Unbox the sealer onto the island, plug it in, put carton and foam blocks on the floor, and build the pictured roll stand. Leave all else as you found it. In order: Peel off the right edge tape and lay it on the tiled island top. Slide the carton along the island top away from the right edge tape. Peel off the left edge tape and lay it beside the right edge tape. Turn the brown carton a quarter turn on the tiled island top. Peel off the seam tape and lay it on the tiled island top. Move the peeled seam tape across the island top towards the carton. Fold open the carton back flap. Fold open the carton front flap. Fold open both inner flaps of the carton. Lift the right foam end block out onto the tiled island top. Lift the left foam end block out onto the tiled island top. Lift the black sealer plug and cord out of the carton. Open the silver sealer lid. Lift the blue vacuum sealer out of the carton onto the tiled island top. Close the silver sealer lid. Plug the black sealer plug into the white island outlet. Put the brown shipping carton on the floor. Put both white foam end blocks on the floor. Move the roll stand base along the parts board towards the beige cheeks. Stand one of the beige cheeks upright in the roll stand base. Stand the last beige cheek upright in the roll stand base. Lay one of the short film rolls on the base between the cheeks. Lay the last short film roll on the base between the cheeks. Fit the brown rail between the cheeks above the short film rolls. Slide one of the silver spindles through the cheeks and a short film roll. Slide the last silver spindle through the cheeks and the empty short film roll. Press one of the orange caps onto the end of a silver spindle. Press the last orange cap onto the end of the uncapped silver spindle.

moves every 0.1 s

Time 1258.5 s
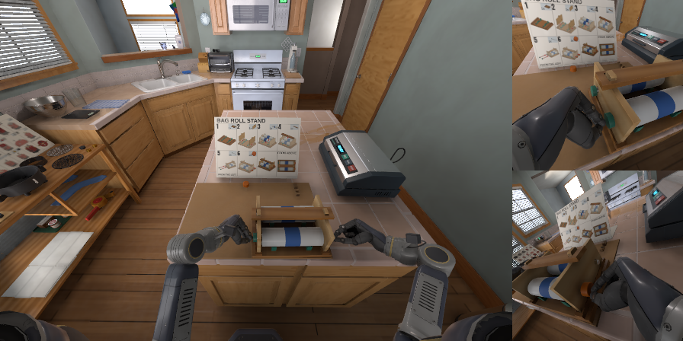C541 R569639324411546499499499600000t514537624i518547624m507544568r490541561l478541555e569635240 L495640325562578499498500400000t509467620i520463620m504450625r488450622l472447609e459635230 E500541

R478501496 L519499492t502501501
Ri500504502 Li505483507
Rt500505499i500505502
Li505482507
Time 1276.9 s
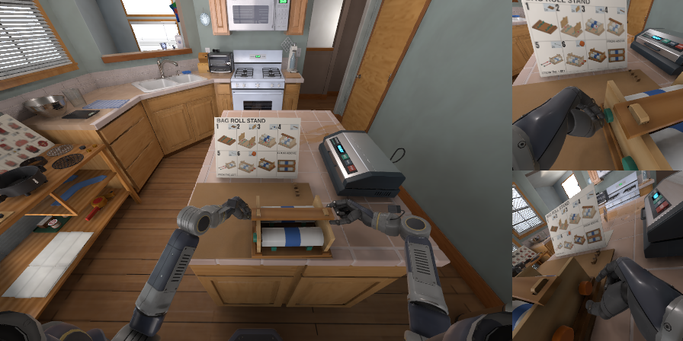C541 R571639345412547499499500600025t515519624i515575625m506543574r490540566l479538559e587628249 L493639345562579501502500400000t515458624i521448625m505450625r488449622l472447610e432635254 E500541

Rt500504500i500496500
Rt500504500i500496500
Rt500504500i500496500
Rt500504500i500496500
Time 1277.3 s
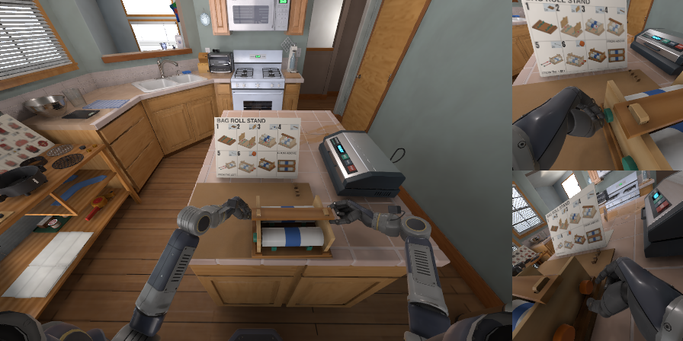C541 R571639345412547499499500600018t516523624i515570625m506543574r490540566l479538559e587628249 L493639345562579501502500400000t515458624i521448625m505450625r488449622l472447610e432635254 E500541

Rt500504500i500496500
Rt499504500i499496500
Rt500504500i500495500
Rt500504500i500495500
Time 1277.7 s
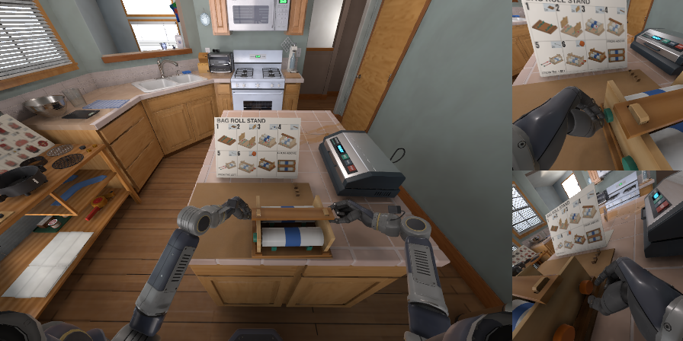C541 R571639345412547499499500600012t515528624i515566625m506543574r490540566l479538559e587628249 L493639345562579501502500400000t515458624i521448625m505450625r488449622l472447610e432635254 E500541

Rt500504500i501495500
Rt500504500i501495500
Rt499504500i500495500
Rt500504500i500495500
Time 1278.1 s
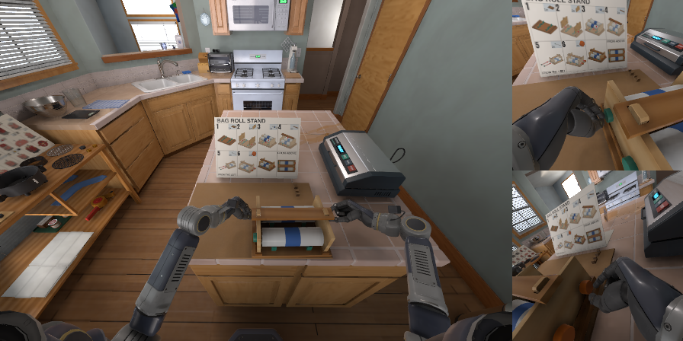C541 R571639345412547499499500600003t515533624i516559626m506543574r490540566l479538559e587628249 L493639345562579501502500400000t515458624i521448625m505450625r488449622l472447610e432635254 E500541

Rt500505500i500495500
Rt500505500i501495500
Rt500505500i501495500
Rt500505500
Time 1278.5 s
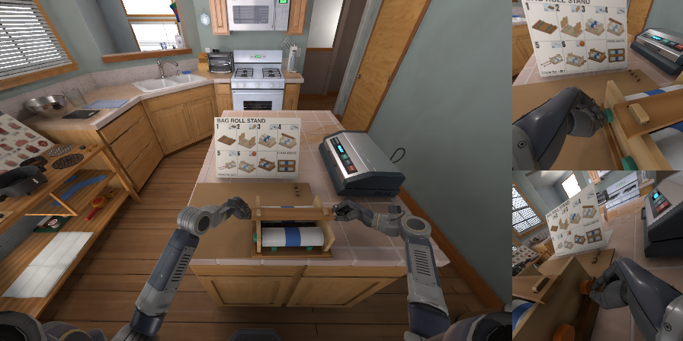C541 R571639345412547499499500600000t515539625i517553626m506543574r490540566l479538559e587628249 L493639345562579501502500400000t515458624i521448625m505450625r488449622l472447610e432635254 E500541

Rt500501499
Rt500507497i501492497m500500499r500500499l500501500
R498499499t501513495i502485494m500500497r500500497l500501498
R497500500l501500497
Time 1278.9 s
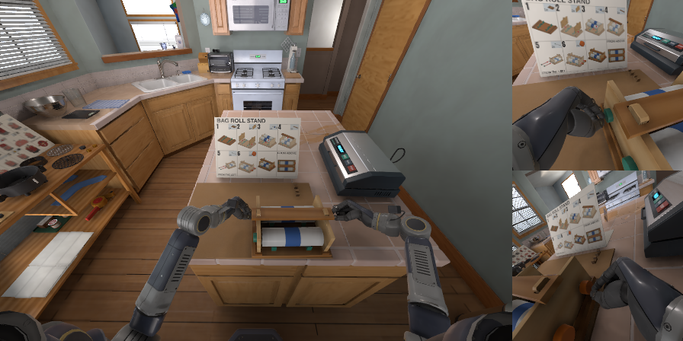C541 R570639345412547499499500600000t515540624i517550625m506543573r490540565l479539559e587628249 L493639345562579501502500400000t515458624i521448625m505450625r488449622l472447610e432635254 E500541

R496500501t501505499i501496499m500500497r500500497l501500497
Rt501504499m500500497r500500497l500500498
R498499499i501496499m500500497l500501498
Rt501504499m500500497r500501498
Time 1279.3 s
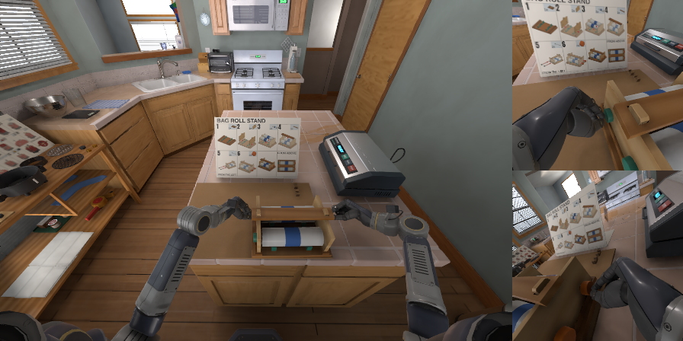C541 R569639346412547499499500600000t515540624i517551626m506544569r490540561l479540555e587629249 L493639345562579501502500400000t515458624i521448625m505450625r488449622l472447610e432635254 E500541

Rm500500499
hold
R499499499r500501500 L499499498
R496499499t500504498 L502499498
R493500499 L505499499
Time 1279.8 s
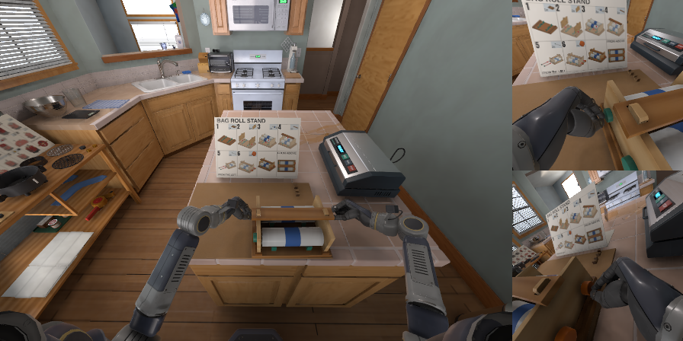C541 R569639346412547499499500600000t515540624i517551626m506544568r490541560l479540554e586629249 L493639345561579501502500400000t515458624i521448625m505450625r488449622l472447610e432635254 E500541

R492500498i501497499 L507499499
R489500498t501504499 L510500498500501499500i500502500
R486500498 L512500497
R484500498t500504499i501500500m500500501r500500501l500500501 L515500496t501496499i500499501
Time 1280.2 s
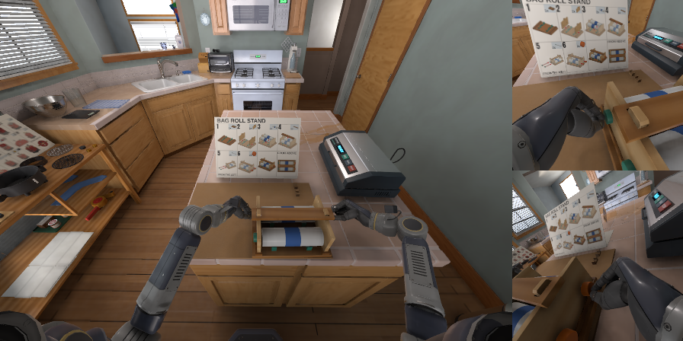C541 R569639346412548501501500600000t515538624i517549625m506544568r490541560l479540554e585629249 L494639345561579502503500400000t514460624i521451624m505450625r488449622l472447610e432635255 E500541

R482500497t501507498i501498499m500500502 L517500495
R481501497t501512497i501495498m500500501 L518500495t501495498i501497501
R480501497t502518494i502488495m500500498r500500499l500500499 L519500494
R479502497t501512496i501494497r500500498 Li502496501
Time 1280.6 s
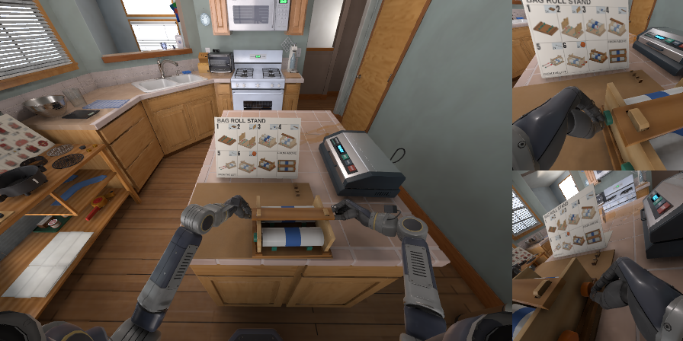C541 R569639346412548502502500600000t514537625i518547624m506543569r490541561l479540555e585630248 L494639346560580502504500400000t513462625i520453623m505450625r488449622l472447610e432635256 E500541

R478502496t501511497i500496499r500500499 L520500493t502495498
Rt501507499i498502501m500500501l501500501 Li502495502
Rt503513497i501494498r500500501
R477502496t502509498i500497499 Lt501495499
